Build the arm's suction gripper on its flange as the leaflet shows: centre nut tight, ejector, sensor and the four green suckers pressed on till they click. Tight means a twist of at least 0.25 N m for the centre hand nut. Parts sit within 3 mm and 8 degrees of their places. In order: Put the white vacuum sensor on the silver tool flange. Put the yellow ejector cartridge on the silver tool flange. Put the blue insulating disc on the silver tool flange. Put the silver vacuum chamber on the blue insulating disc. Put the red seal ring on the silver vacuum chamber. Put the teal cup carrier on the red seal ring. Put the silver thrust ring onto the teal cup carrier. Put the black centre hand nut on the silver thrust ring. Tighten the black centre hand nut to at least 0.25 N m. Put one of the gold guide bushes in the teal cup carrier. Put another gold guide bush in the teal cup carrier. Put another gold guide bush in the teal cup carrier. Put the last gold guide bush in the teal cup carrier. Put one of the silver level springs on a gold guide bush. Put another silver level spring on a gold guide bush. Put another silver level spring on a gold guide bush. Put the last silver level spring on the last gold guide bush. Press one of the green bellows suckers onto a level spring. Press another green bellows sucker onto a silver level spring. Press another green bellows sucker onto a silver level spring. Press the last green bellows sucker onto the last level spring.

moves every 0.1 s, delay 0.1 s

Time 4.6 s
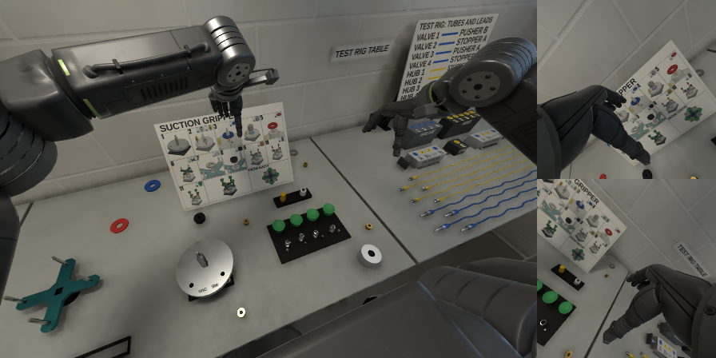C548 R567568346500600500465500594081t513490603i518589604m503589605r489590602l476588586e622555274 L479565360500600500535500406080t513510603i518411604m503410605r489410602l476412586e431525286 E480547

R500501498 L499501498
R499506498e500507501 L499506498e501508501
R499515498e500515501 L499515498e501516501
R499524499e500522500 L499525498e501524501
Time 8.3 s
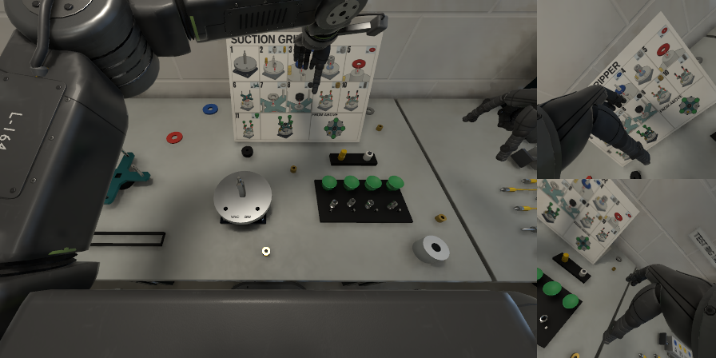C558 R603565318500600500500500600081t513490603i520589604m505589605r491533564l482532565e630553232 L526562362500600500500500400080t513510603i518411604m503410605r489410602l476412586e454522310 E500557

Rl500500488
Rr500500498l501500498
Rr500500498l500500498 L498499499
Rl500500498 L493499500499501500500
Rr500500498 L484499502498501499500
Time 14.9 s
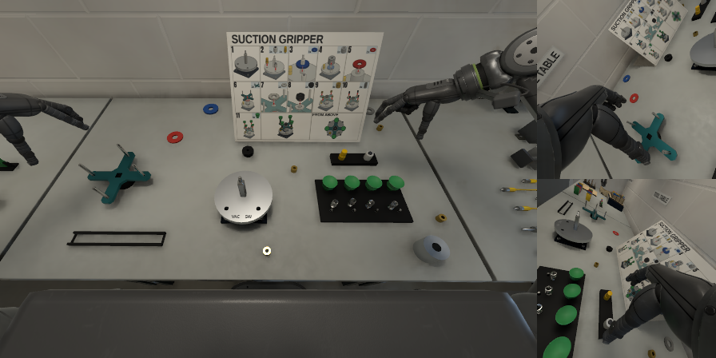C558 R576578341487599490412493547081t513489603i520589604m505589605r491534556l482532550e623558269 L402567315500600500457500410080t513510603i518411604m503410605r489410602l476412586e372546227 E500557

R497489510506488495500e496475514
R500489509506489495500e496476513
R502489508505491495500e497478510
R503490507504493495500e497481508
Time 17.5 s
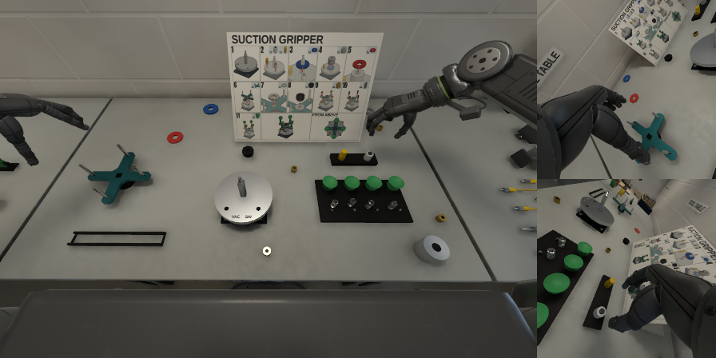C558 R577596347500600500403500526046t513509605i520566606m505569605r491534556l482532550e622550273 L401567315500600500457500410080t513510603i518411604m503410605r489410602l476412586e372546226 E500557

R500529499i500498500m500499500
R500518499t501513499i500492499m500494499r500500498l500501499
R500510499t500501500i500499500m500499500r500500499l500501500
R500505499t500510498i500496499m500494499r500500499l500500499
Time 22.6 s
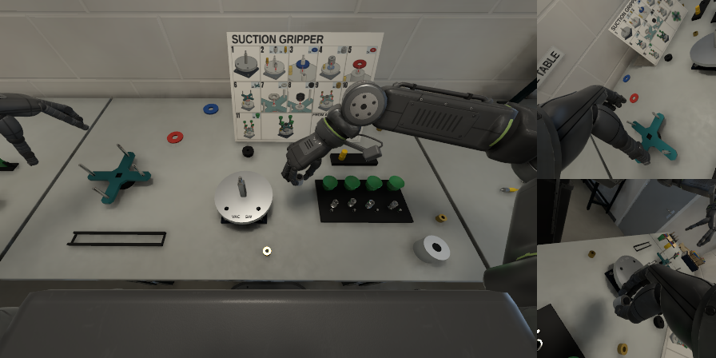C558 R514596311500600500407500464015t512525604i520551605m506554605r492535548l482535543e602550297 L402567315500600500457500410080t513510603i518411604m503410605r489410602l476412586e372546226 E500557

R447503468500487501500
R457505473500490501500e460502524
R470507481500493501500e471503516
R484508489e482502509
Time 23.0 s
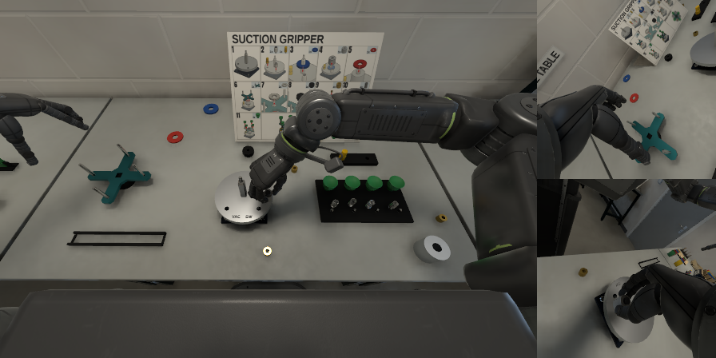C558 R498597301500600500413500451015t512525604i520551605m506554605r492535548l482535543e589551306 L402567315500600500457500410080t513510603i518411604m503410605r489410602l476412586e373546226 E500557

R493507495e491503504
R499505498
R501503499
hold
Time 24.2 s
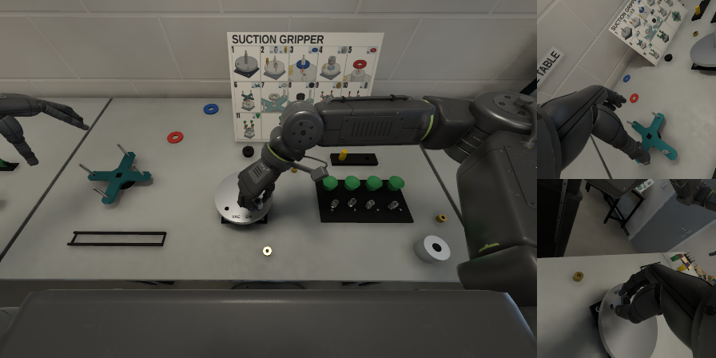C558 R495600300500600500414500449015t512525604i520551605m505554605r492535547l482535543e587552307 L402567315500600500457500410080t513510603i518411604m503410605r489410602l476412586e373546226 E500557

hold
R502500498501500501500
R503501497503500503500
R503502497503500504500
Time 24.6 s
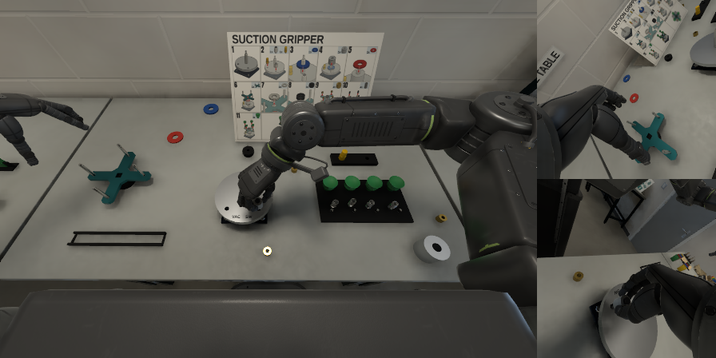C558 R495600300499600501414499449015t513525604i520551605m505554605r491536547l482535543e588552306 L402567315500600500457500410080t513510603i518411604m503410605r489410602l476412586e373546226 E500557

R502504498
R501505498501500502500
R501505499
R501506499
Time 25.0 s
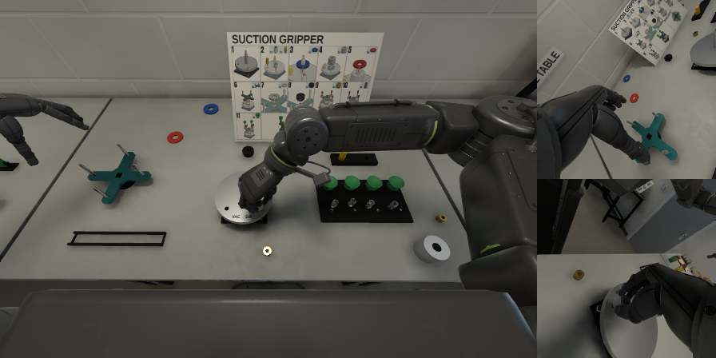C558 R495602299496600503414498449015t513525604i520551605m505554605r491536547l482535543e589554306 L402567315500600500457500410080t513510603i518411604m503410605r489410602l476412586e372546226 E500557

R501506499
R501506499
R501504499
R501504499
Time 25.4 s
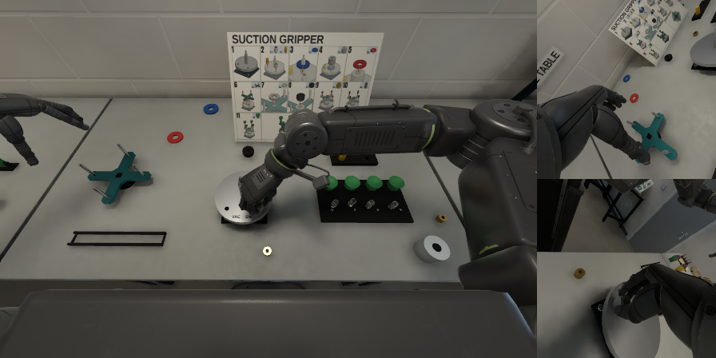C558 R495604299496600503414498449015t513525604i520551605m505554605r491536547l482535543e589555306 L402567315500600500457500410080t513510603i518411604m503410605r489410602l476412586e372546226 E500557

R501503499t499511497i500497499
R501503499
R501503499
R501504499
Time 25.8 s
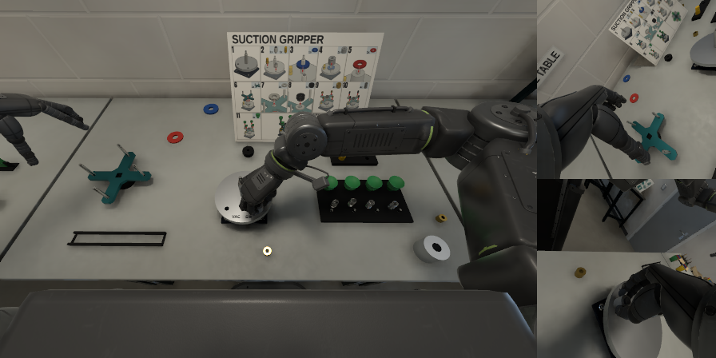C558 R495604300495600503414498449015t512525604i520551605m505554605r491536547l482535543e589555306 L402567315500600500457500410080t513510603i518411604m503410605r489410602l476412586e372546226 E500557

R501504499
R501504499
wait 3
R501501499
R501500499
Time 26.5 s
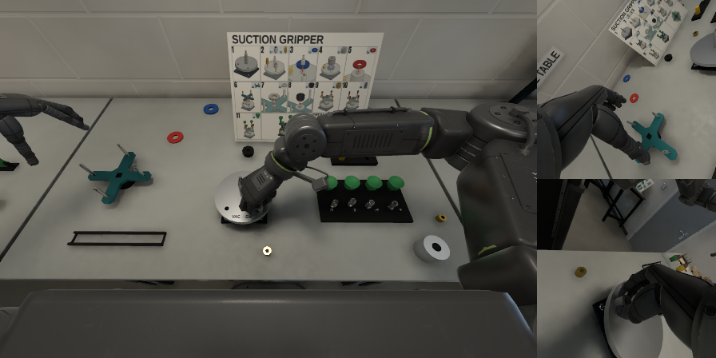C558 R495605300495600503414498449014t512525604i520550604m505554604r491536547l482535543e589556306 L402567315500600500457500410080t513510603i518411604m503410605r489410602l476412586e372546227 E500557

R501498499
R501497499
hold
Rt501507498i499500500m500495498
hold
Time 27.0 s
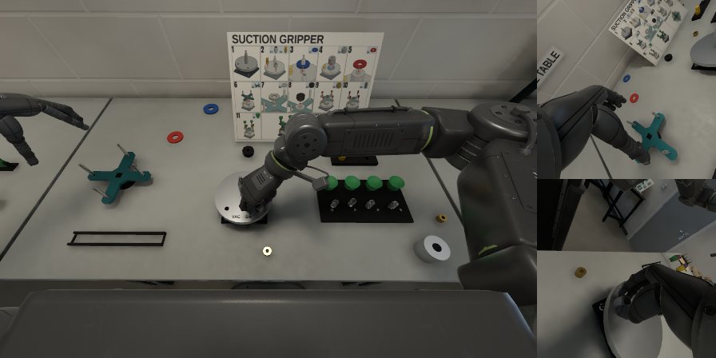C558 R495604299496600503414498449015t512525604i520551605m505554605r491536547l482535543e589555305 L402567315500600500457500410080t513510603i518411604m503410605r489410602l476412586e373546226 E500557

Rt501509498i499499500m500494498
Rt500510497i500497499
Rt500511497m500493497
Rt500506499i500498500m500496499
Rt500499500i500501500m500500499
Ri499502500m500501500
Rt500498500i499503500m500502500
Rt500498500i500503500m500502500
Rt500497500i500503500m500503500
Rt500493500i500508500m500507500r500499503l500499503
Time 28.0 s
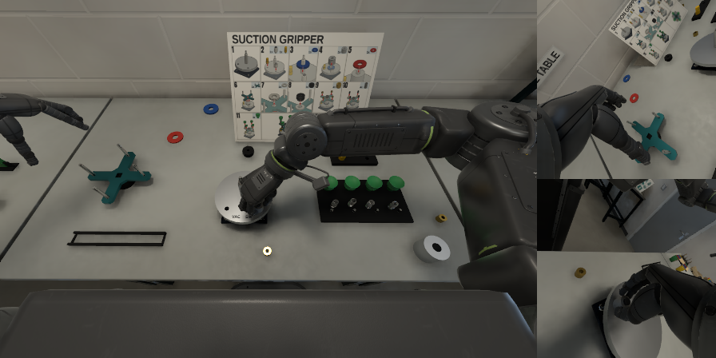C558 R495604299496600503414498449021t512522605i520555605m505557605r491536547l482535543e589555306 L402567315500600500457500410080t513510603i518411604m503410605r489410602l476412586e373546226 E500557

Rm500505500
Ri500506500r500499506l501499505
Rt501498500r500499504
Rr500500503l500500502
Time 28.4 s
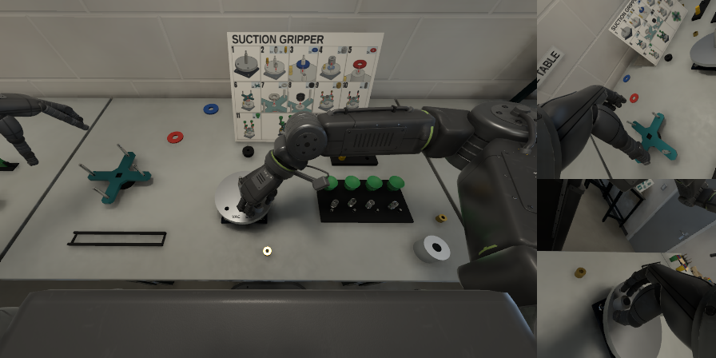C558 R495604299496600503414498449033t512516605i520562605m505562605r491535552l482534547e589555306 L402567315500600500457500410080t513510603i518411604m503410605r489410602l476412586e373546226 E500557

Rr500500502l500500501
R501493499l500500501
R502481500
R512474507500504500500r500500501l500500501
R528474520500509500500
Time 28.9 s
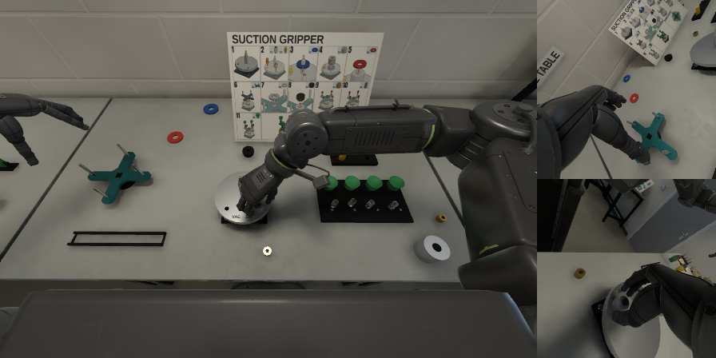C558 R496601300496600503414498449034t513516605i520562605m505562605r491535554l482534549e590553305 L402567315500600500457500410080t513510603i518411604m503410605r489410602l476412586e373546226 E500557

R544483531499515500500e540489475
R554493539499519499500r500499501
R559501543499521499500
R560506544499522499500
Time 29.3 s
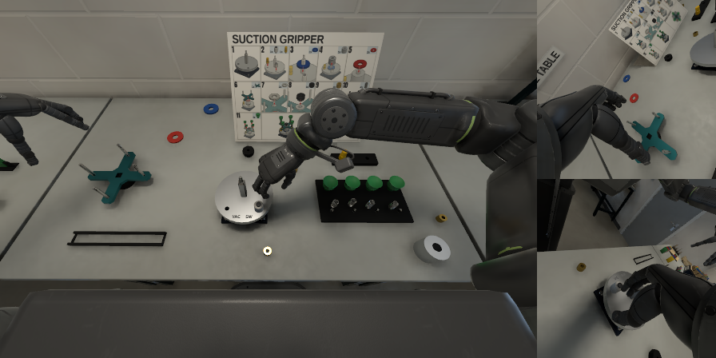C558 R509596310496600503407497464034t513516605i520562605m505562605r491534555l481534549e604551296 L402567315500600500457500410080t513510603i518411604m503410605r489410602l476412586e372546226 E500557

R560508544499523499500
R560508544499524498500
R561508544499524498500e523498473
R561508544499524498500
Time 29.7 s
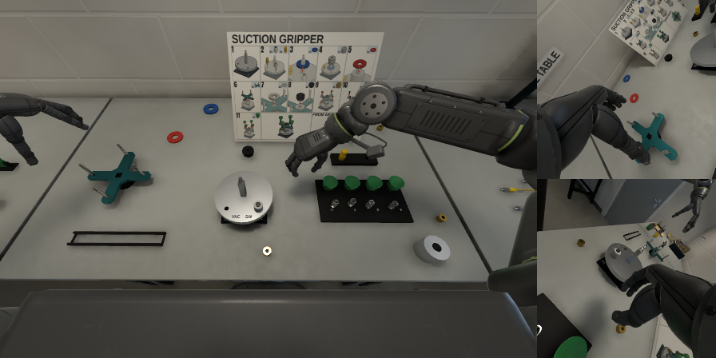C558 R528598325498600502401498489034t513516605i520562605m505562605r491534556l482534549e613552286 L402567315500600500457500410080t513510603i518411604m503410605r489410602l476412586e372546226 E500557

R561509544499523499500
R560509544499522499500
R555510540499519499500
R546511534500515499500
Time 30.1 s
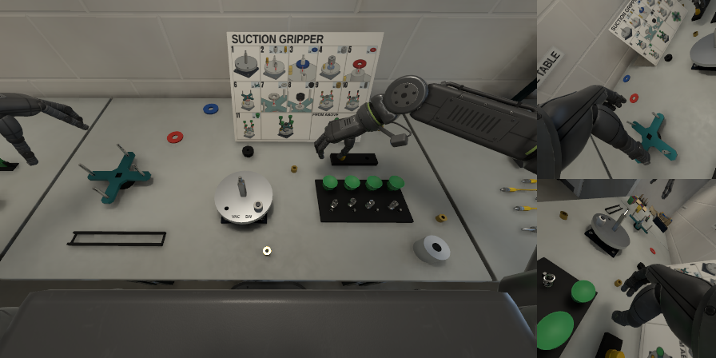C558 R547601339499600500401499514034t513516605i520562605m505562605r491534556l482534549e617552281 L402567315500600500457500410080t513510603i518411604m503410605r489410602l476412586e372546226 E500557

R532511524500510499500
R518510513501506499500
R508508505
R503506501
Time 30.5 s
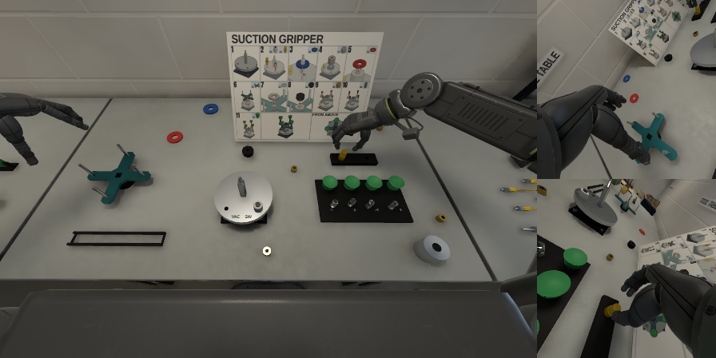C558 R557604347499600500403499525034t513516605i520562605m505562605r491534556l482534549e618553280 L402567315500600500457500410080t513510603i518411604m503410605r489410602l476412586e372546226 E500557

hold
hold
hold
hold
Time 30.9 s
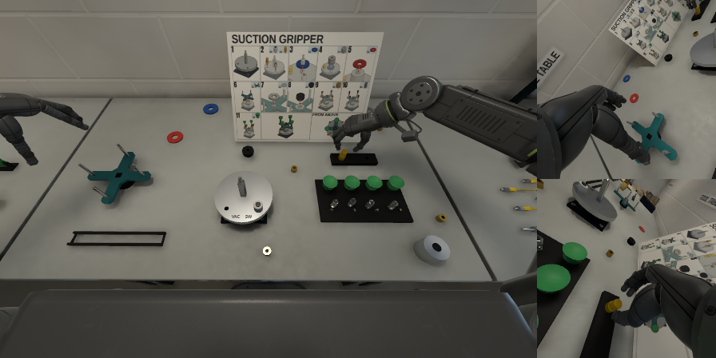C558 R557606347500600501403500526034t513516605i520562605m505562605r491534556l482534549e618554280 L402567315500600500457500410080t513510603i518411604m503410605r489410602l476412586e372546226 E500557

hold
hold
hold
R499500499
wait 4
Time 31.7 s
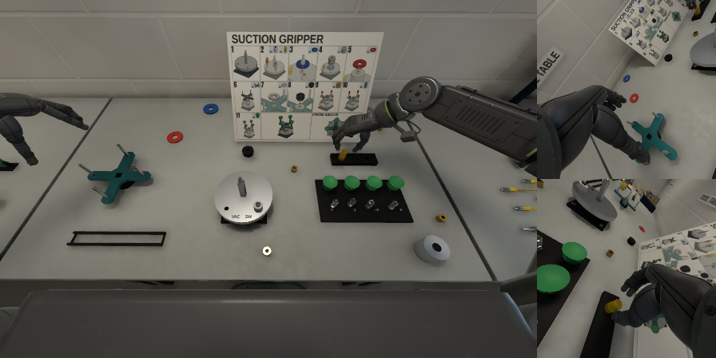C558 R557606347500600501403500526034t513516605i520562605m505562605r491534556l482534549e618554280 L402567315500600500457500410080t513510603i518411604m503410605r489410602l476412586e372546226 E500557

R500507499499500500500
R501514499
R501517499e497503504
R501516499
R500510499
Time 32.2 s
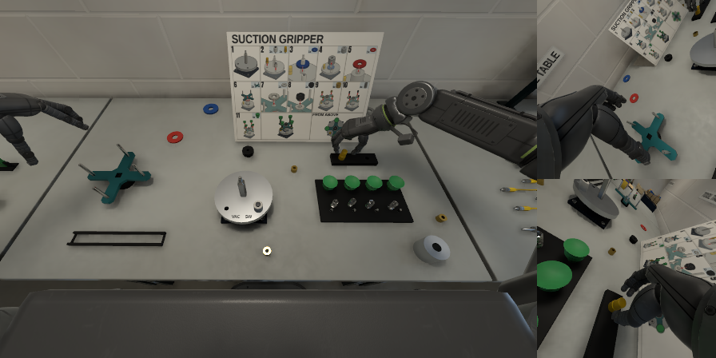C558 R557610347500600499403500526034t513516605i520562605m505562605r491534556l482534549e617555281 L402567315500600500457500410080t513510603i518411604m503410605r489410602l476412586e372546226 E500557

hold
hold
hold
hold
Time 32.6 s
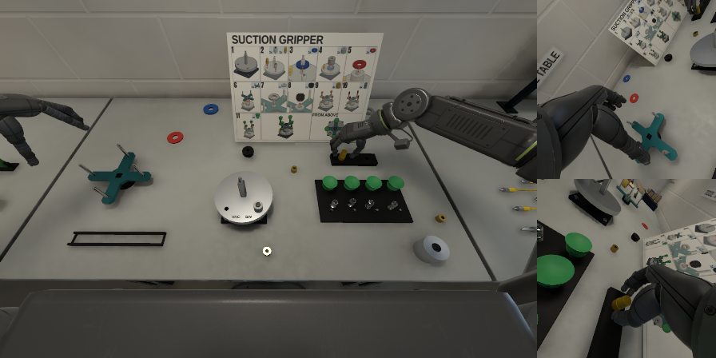C558 R557612347500600500403500526034t513516605i520562605m505562605r491534556l482534549e617555281 L402567315500600500457500410080t513510603i518411604m503410605r489410602l476412586e372546226 E500557

Rt500505500i500496500m500496500l501499501
hold
Rt500505500i500496500m500495500
Rt500504500i500496500m501495500
Rt500504500i500496500
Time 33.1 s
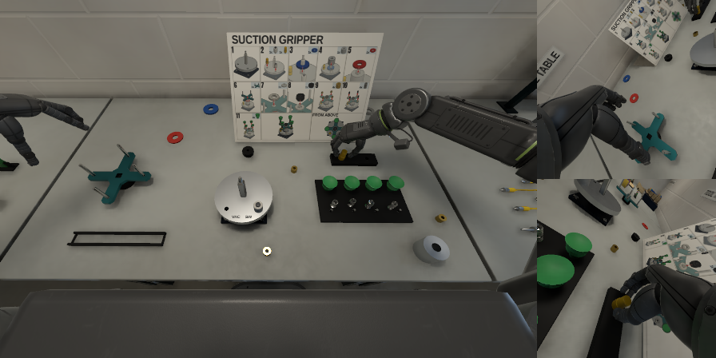C558 R557612347500600500403500526023t513521605i520558605m505557605r491533556l482533550e617555281 L402567315500600500457500410080t513510603i518411604m503410605r489410602l476412586e372546226 E500557

Rt500504500i500496500m500495500
Rt500504500i500496500m500495500
Rt500504500i500496500m500495500
Rt500505500i500496500m500495500
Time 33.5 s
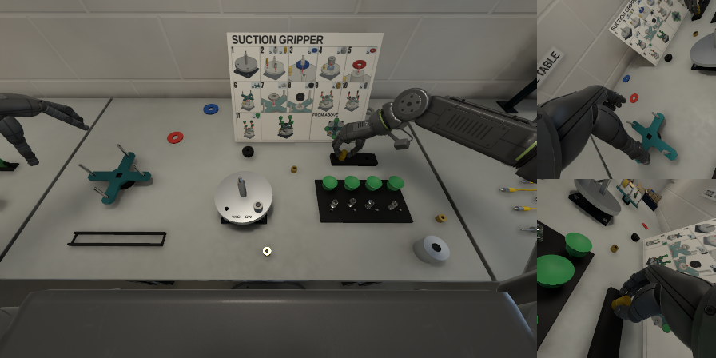C558 R557612347500600500403500526015t513525605i520553605m506552605r491533556l482533550e617555281 L402567315500600500457500410080t513510603i518411604m503410605r489410602l476412586e372546226 E500557

Rt499500500i500496500m500501500
Ri500496500m500501499
Ri500496500
R501498499i500495500
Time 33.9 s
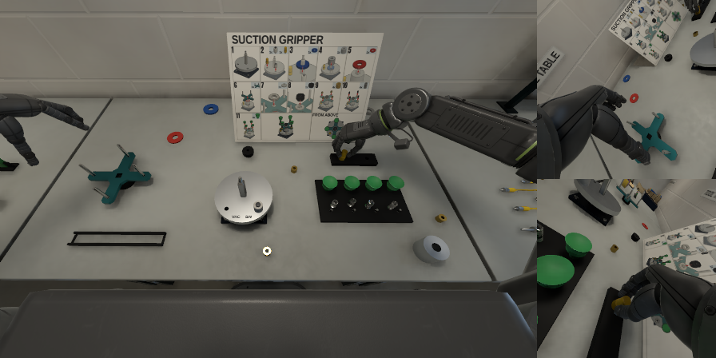C558 R557612347500600500403500526014t512524605i520549605m506553605r491533556l482533550e617555281 L402567315500600500457500410080t513510603i518411604m503410605r489410602l476412586e372546226 E500557

R501494499t501507498i500499499m500497499r500500499l500500499
R501486499t501509498r500500498l500500498
R500475499500499500500r500500497
R499461498500497500500t501508498i499498499m499496499l501500498
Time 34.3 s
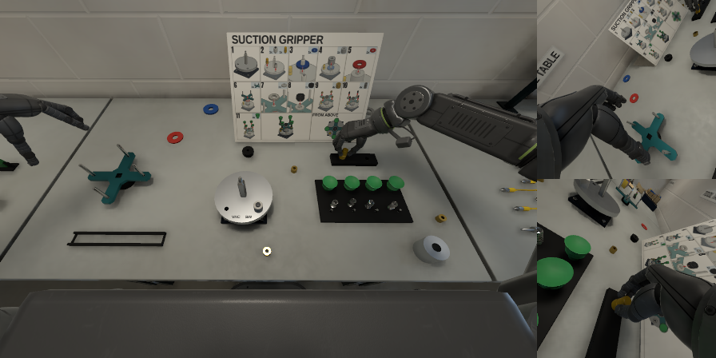C558 R557609347500600500403500526011t513527604i520549605m506552605r491533554l482533549e617554280 L402567315500600500457500410080t513510603i518411604m503410605r489410602l476412586e372546226 E500557

R496447497500495500500i499496499r500500497l501500498
R486444491500494500500t501508498m500494498
R469451481500493500500t500509498i499495499m500494498r500500498l500500498e496482507 Le500501501
R454463472500492500500t500510497i499495498r500500498l500500498e493484510
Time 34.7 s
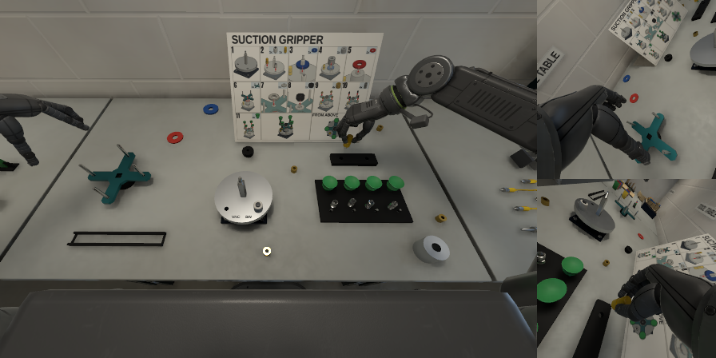C558 R553592345500600500402500520011t513527605i520548605m505552605r491533551l482533546e617549281 L401567315500600500457500410080t513510603i518411604m503410605r489410602l476412586e372546226 E500557

R444474467500491500500t500512496i499495498m500494497r500500498
R439481464499491500500t501512496r500501498l500501498
R437484463499490500500r500501498
R437485463500490501500
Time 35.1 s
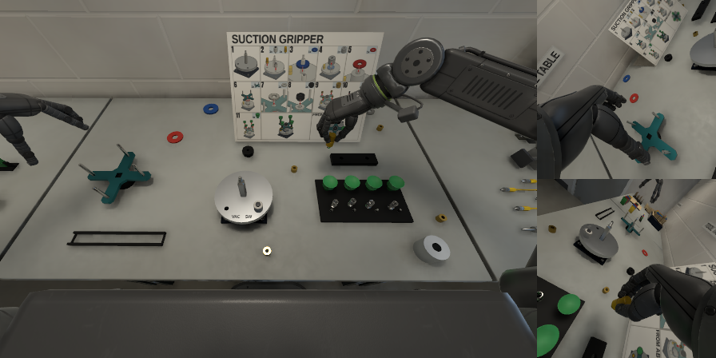C558 R534585334501600500401501510010t513528604i520548605m506552605r492534549l482534544e613545286 L402567315500600500457500410080t513510603i518411604m503410605r489410602l476412586e372546227 E500557

R437486462500490501500e475490527
R437486462500490501500e470486529
R437486462500490501500m499493497r500501499l500501499
R437487462499490501500
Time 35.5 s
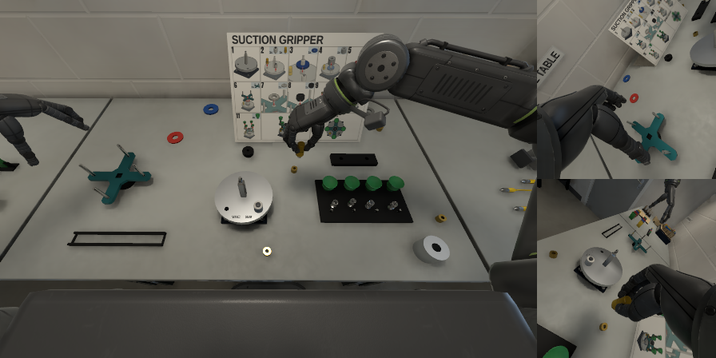C558 R514580322501600500400501499010t513528604i520548605m506552605r492534548l482534544e604541295 L402567315500600500457500410080t513510603i518411604m503410605r489410602l476412586e372546226 E500557

R437486462499490501500
R437487462500490501500
R437488462500490501500e445484528
R438495462500491501500e443486525
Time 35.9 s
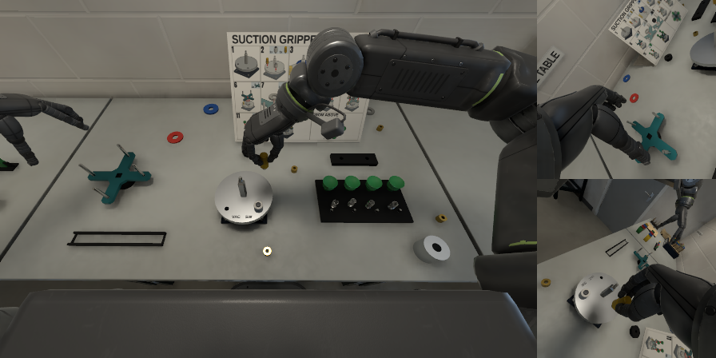C558 R493576310501600500401501488010t513528604i520548605m505552605r492535548l482535543e589537305 L402567315500600500457500410080t513510603i518411604m503410605r489410602l476412586e372546226 E500557

R440505464500491501500e442491522
R451523470500492501500t500510497r500501499
R469543481500492501500
R485554490500493501500
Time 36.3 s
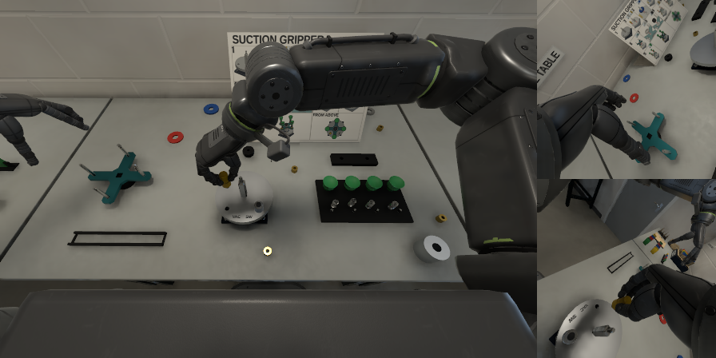C558 R477582301501600500402501478010t513528604i520548605m505552605r492536547l482535543e573537312 L402567315500600500457500410080t513510603i518411604m503410605r489410602l476412586e373546227 E500557

R496553496500494501500
R500541498500496501500
R501526498e498514501
R501515498
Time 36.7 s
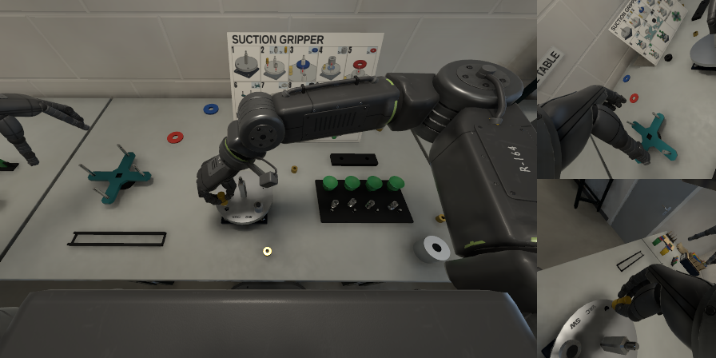C558 R475596300501600499404500473010t513528604i520548605m505552605r492536547l482535543e571546313 L402567315500600500457500410080t513510603i518411604m503410605r489410602l476412586e372546226 E500557

R500508499
R501504499
Rt499510497
hold
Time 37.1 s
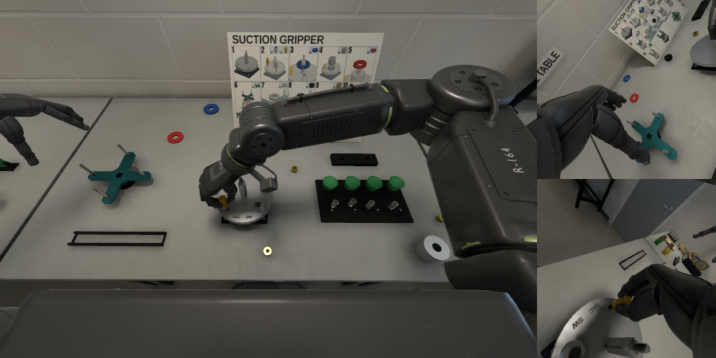C558 R475598300500600499404500473010t513528604i520548605m505552605r492536547l482535543e571546313 L402567315500600500457500410080t513510603i518411604m503410605r489410602l476412586e373546226 E500557

R501500499
hold
hold
R501500499502500501500
R502500498504500502500
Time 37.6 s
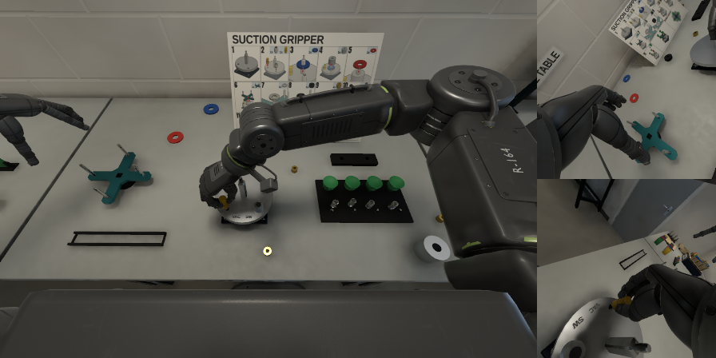C558 R475599300500600500404500473010t513528604i519547605m505552605r492536547l482535543e571546313 L402567315500600500457500410080t513510603i518411604m503410605r489410602l476412586e373546226 E500557

R502501497504500502500
R502503497
R502505498
R501506499
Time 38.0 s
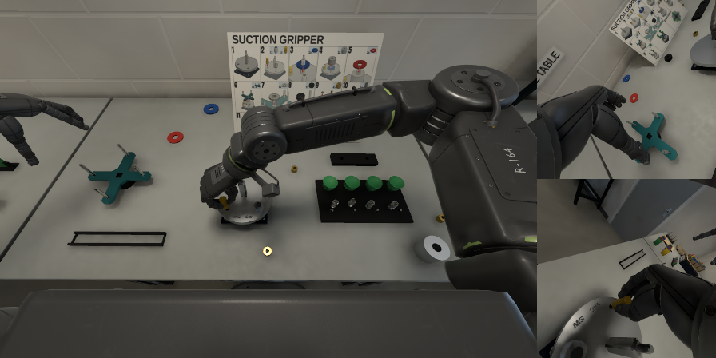C558 R475600300498600503404499473010t513528604i519547605m505552605r492536547l482535543e571546313 L402567315500600500457500410080t513510603i518411604m503410605r489410602l476412586e373546226 E500557

R501506499
R501506499
R501506499
R501506499
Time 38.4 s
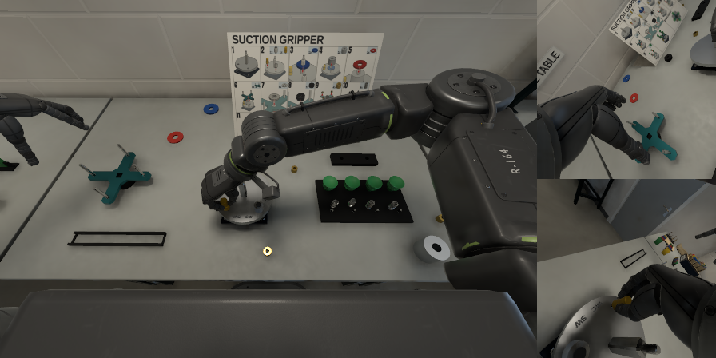C558 R475601299498600503404499473009t513528604i519547604m505552605r492536547l482535543e571548313 L402567315500600500457500410080t513510603i518411604m503410605r489410602l476412586e373546226 E500557

R501506499
R501506499
R501506499
R501507499t499511497i500498500m500493497
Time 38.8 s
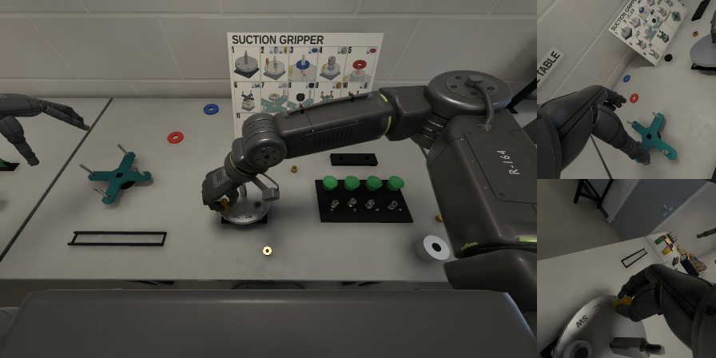C558 R475602300498600504404499473009t512527604i519547604m505551604r492536547l482535543e571548313 L402567315500600500457500410080t513510603i518411604m503410605r489410602l476412586e372546227 E500557

R501507500
R501508500
hold
hold
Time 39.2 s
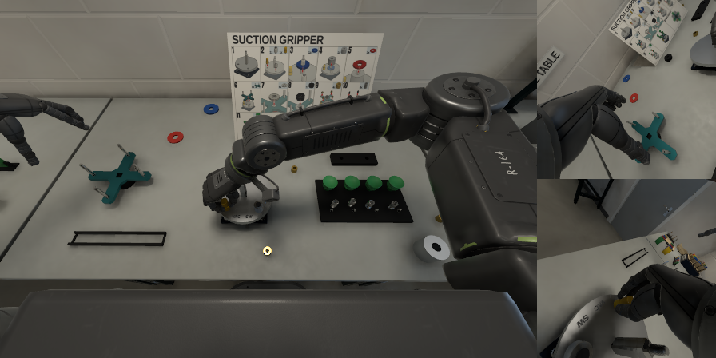C558 R475604300498600503404499473009t512527604i520546605m505552604r492536547l482535543e571549313 L402567315500600500457500410080t513510603i518411604m503410605r489410602l476412586e372546227 E500557

hold
R501504499
R501505499
R501506499
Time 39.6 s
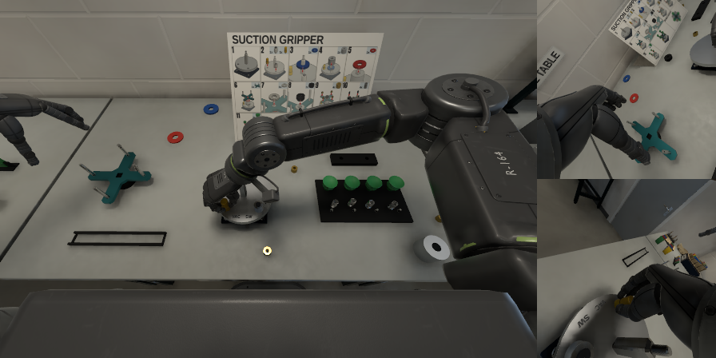C558 R475604300498600503404499473009t512527604i520546605m505552604r492536547l482535543e571549313 L402567315500600500457500410080t513510603i518411604m503410605r489410602l476412586e372546227 E500557

hold
R501506500
hold
hold
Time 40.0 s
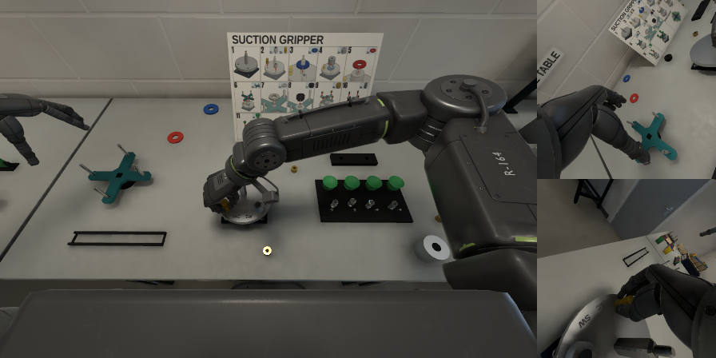C558 R475605300498600504404499473009t512527604i520546605m505552604r492536547l482535543e571550313 L402567315500600500457500410080t513510603i518411604m503410605r489410602l476412586e372546227 E500557

R501505500
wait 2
R501502500
R501499500
R501498500
R501497500t501512496i499498499m500493498
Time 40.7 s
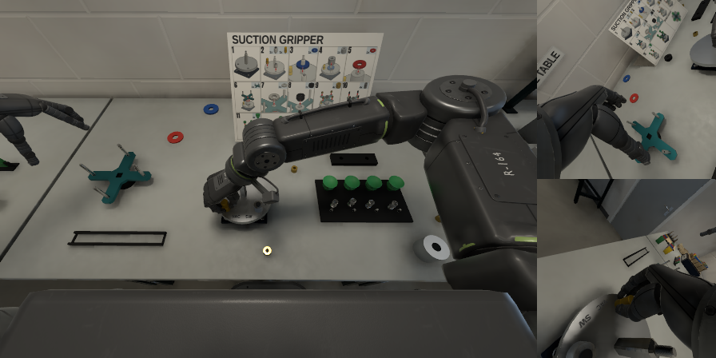C558 R475605299498600503404499473010t512527605i520546605m505552604r492536547l482535543e571550313 L402567315500600500457500410080t513510603i518411604m503410605r489410602l476412586e372546227 E500557

R501497500
hold
hold
hold
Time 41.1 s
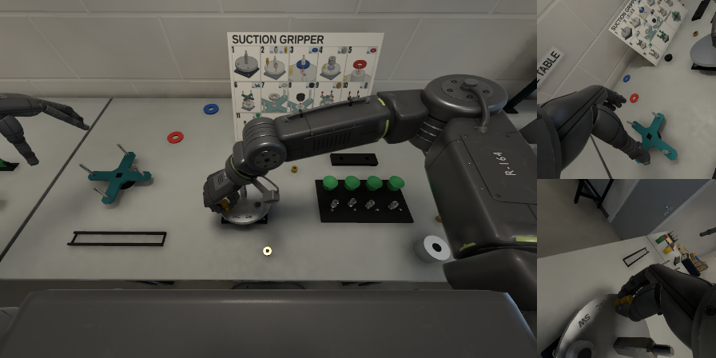C558 R476604299499600503404499473010t513528604i520547605m506552605r492536547l482535543e571549313 L402567315500600500457500410080t513510603i518411604m503410605r489410602l476412586e373546227 E500557

Li499500500m500506500r500501500
Li498500500m500528495r500517501l501507503
Li496500500m501547477r501544490l503531505
Li496500500m502544463r502553464l506551489
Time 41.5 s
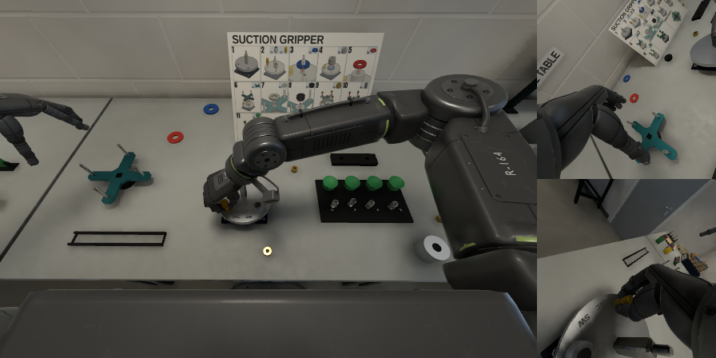C558 R476604299498600503404499473010t513528604i520547605m506552605r492536547l482535543e571549313 L402567315500600500457500410078t513510603i516411604m503428603r490420603l477417588e373546226 E500557

Lm502524466r502538456l505546464
Lm502507481l504523460
Lm500502493l501504475
Lm500501496l500500494
